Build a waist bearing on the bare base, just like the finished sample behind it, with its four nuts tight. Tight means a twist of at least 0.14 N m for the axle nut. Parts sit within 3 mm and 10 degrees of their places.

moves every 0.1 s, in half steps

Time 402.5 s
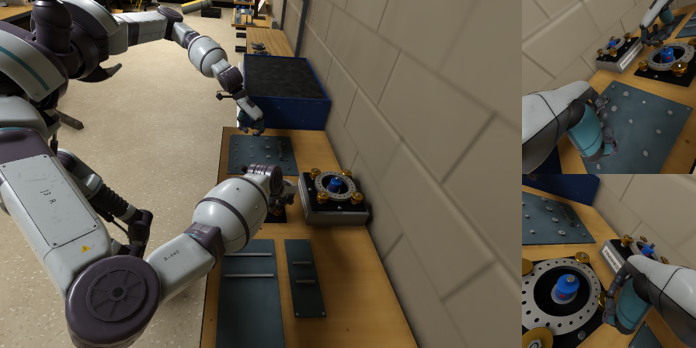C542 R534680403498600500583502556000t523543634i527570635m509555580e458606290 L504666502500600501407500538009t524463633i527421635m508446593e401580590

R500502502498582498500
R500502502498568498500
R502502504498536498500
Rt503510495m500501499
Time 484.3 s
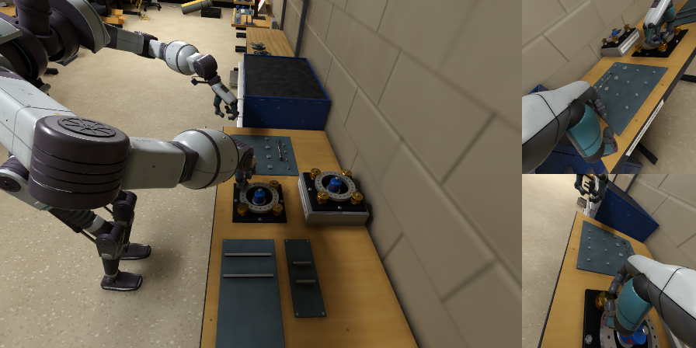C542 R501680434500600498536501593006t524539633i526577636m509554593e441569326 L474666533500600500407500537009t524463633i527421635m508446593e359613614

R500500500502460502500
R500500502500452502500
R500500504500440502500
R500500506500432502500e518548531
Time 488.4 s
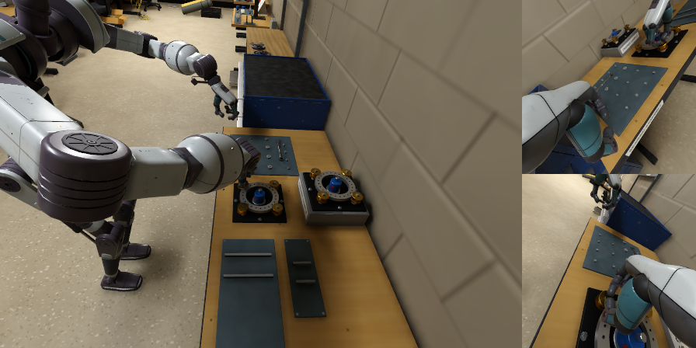C542 R501680434500600498528502596000t525544633i528571636m509555580e441573326 L473666533500600500407500537009t524463633i527421635m508446593e359613614

R498502500502542498500e496470494
R498502500500542500500
R498502500500544500500
R498502500500548500500
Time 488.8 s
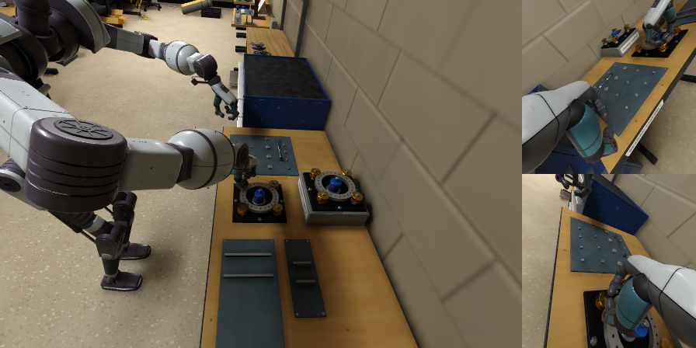C542 R501679434499600499556501583000t524544633i528570636m509555580e440569325 L474666533500600500407500537009t524463633i527421635m508446593e359613614

R498502500500552498500
R498502500500556498500
R500502500500560498500
R498502500500574498500e500558508
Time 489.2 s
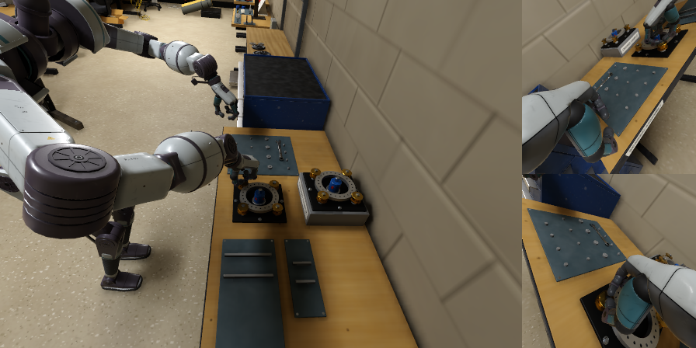C542 R501680433499600500583501555000t524544633i528570636m509555580e437580321 L473666533500600500407500537009t524463633i527421635m508446593e359613614

R498502500498590498500
R498502500498602498500e529556550
R498502500498612498500e542552571
R498502500498616498500
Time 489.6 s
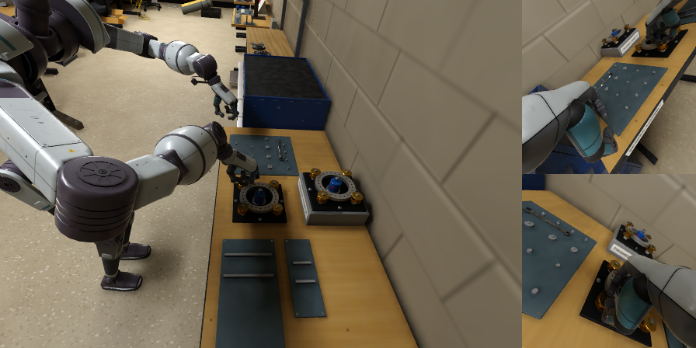C542 R500680433499600501599501489000t524543634i528570636m509555580e441591329 L473666533500600501407500537009t524463633i527421635m508446593e359613614

R498504502496618498500e550556601
R498502502496594500500
R500502502496550500500
hold
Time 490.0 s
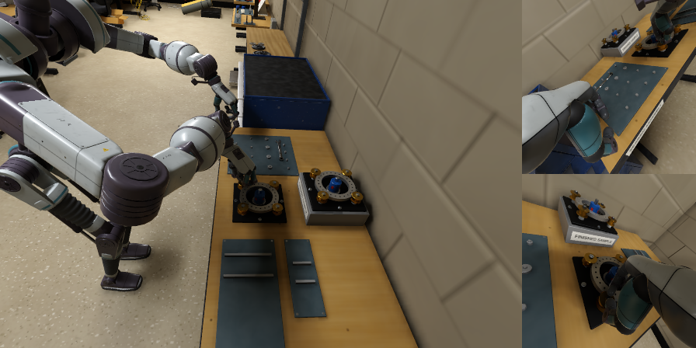C542 R499680433501600501574500433000t523543634i528570636m509555580e447600343 L474666533500600500407500537009t524463633i527421635m508446593e360613614

hold
hold
R502502500498496502500t501505498i500496498
R502502500498492502500t499500500i500499500
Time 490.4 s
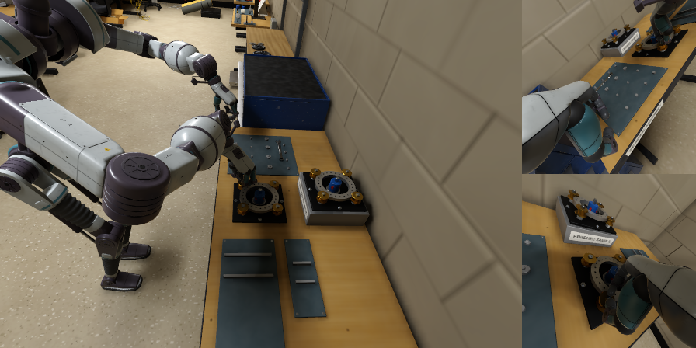C542 R499680433501600500574500433000t523543634i528570636m509555580e448600344 L473666533500600500407500537009t524463633i527421635m508446593e359613614

R502502500498484502500t500499500i500501500
R500502500498474502500e495484482
R500502498498450500500t500498500i500502500
R502500498500424500500t500498500i500502500e472460436
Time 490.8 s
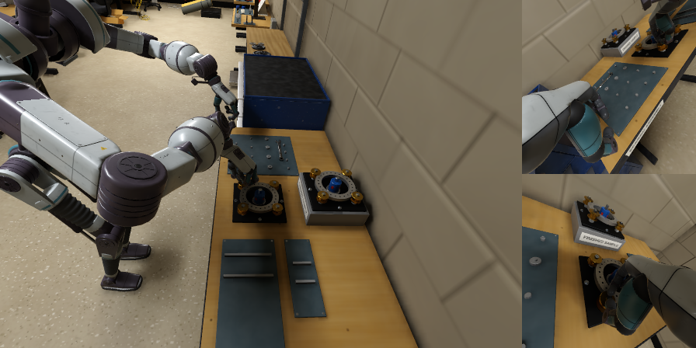C542 R499680433500600499586499449001t523542634i528571636m509555580e446597340 L474666533500600500407500537009t524463633i527421635m508446593e359613614

R502500498500400502500t500494500i500505500
R504498498502388502500e451448413
R502500498502392502500t500497500i499504500m500499504
R504496498504402500500t501501500m500500507e465450444
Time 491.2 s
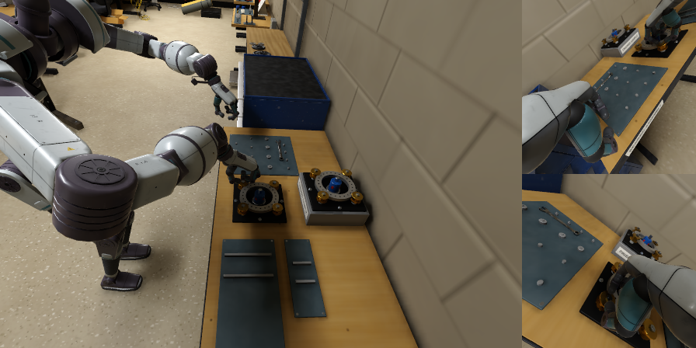C542 R500680433500600497598501520009t523537633i528576636m509555580e439587325 L473666533500600500407500537009t524463633i527421635m508446593e359613614

R502498500504412502500m500500507
R504498500504428502500t501502500m500500508
R504498502504444502500m500499506e504452498
R502500500502452502500m500500505
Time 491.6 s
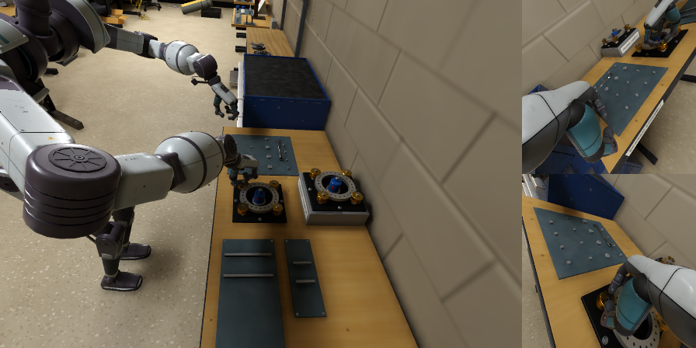C542 R500680433500600498575501566007t524539633i527577636m509554590e437578321 L474666533500600500407500537009t524463633i527421635m508446593e359613614

R502498500502452502500
R502498500502454502500
R504498500500456500500
R504500502500458500500e511492515
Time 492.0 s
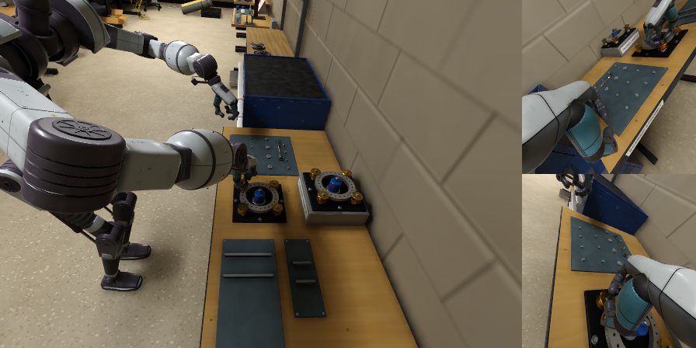C542 R501680433500600499549501587007t524539634i527577636m509555592e440568325 L474666533500600500407500537009t524463633i527421635m508446593e359613614

R502500504500458502500e500536500
R500500502500460502500e490566491
R500500500500460502500e488576491
R502498502502458502500e492572500
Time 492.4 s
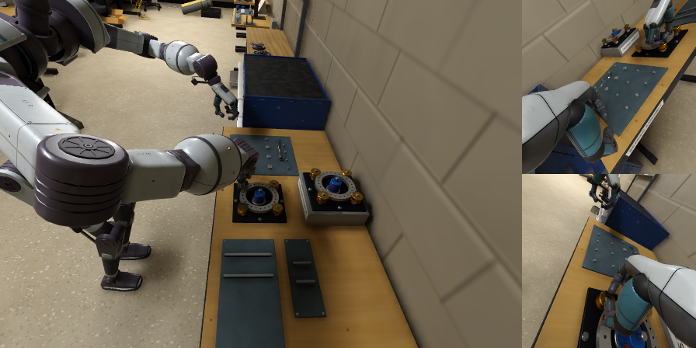C542 R501679434501600499522501597007t524539634i527577636m509555592e439578324 L474666533500600500407500537009t524463633i527421635m508446593e359613614

R500504502500448502500e497586512
R502500504500430500500e504596530
R500502504500418502500
R500502504498404502500
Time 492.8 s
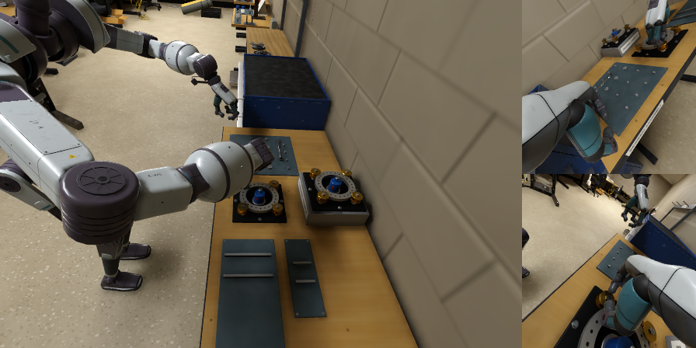C542 R501680434500600500476500597007t524539634i527577636m509555592e440595329 L473666533500600501407500537009t524463633i527421635m508446593e359613614

R500500504496392500500
R498500506496412502500e549504585
R500500504496456502500
R502498500496488502500
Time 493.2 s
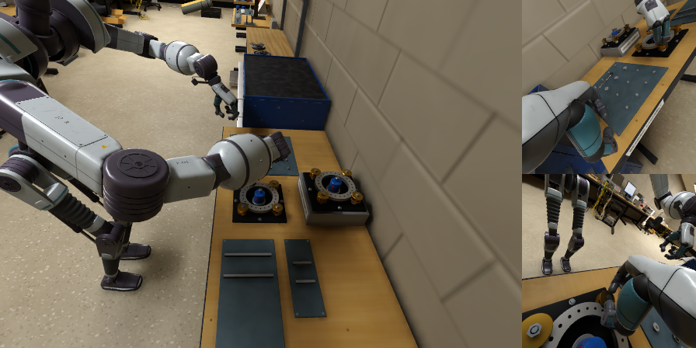C542 R501679435500600500428500569007t524539634i527577636m509555592e448597344 L474666533500600500407500537009t524463633i527421635m508446593e359613614

hold
Ri500499500
R500502500t500504500i500495500
Rt500505500i500494500
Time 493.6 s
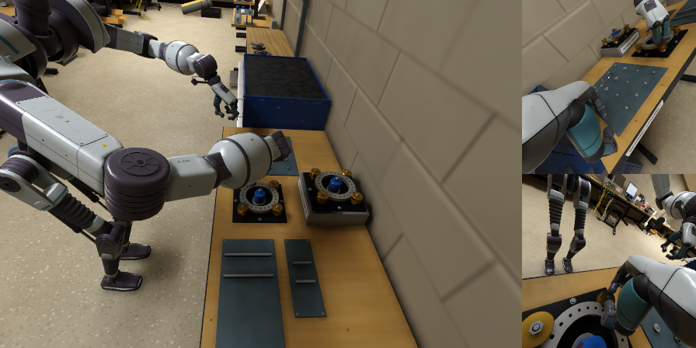C542 R501679435500600499427500569006t524540634i527576636m509555592e449597344 L474666533500600501407500537009t524463633i527421635m508446593e359613614

Ri500494500
Rt500504500i500499500
Rt500503500i500500499
Rt500503500
